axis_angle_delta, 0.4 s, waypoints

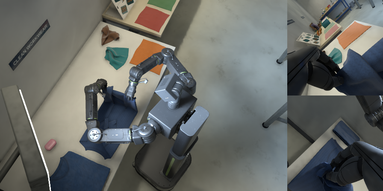R 352 25 1039, 0 0 -100, -29 96 0, 4, tips 13 30 105, 18 47 105, 3 45 106, -11 39 103, -24 41 92. L 556 85 1041, 6 -19 -98, -29 94 -20, 4, tips 13 -29 105, 18 -47 106, 4 -46 105, -10 -40 103, -24 -41 92. Base. Camera -232 674 2641, 29 -39 -87, -77 -64 3

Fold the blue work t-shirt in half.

right position: 0.0 0.1 0.0; gripper: 0.0; thumb: 0.0 0.4 -0.1; index: 0.0 -0.2 -0.1; middle: 0.0 -0.2 -0.1; ring: 0.0 0.0 0.0; little: 0.0 0.0 0.0
left position: 0.0 0.1 0.0; rotation: -0.93 -0.20 0.31 0.1; gripper: 0.0; thumb: -0.1 -0.4 -0.1; index: 0.0 0.2 -0.1; middle: 0.0 0.2 -0.1; ring: 0.0 0.0 0.0
base: -2.7 10.4 0.0
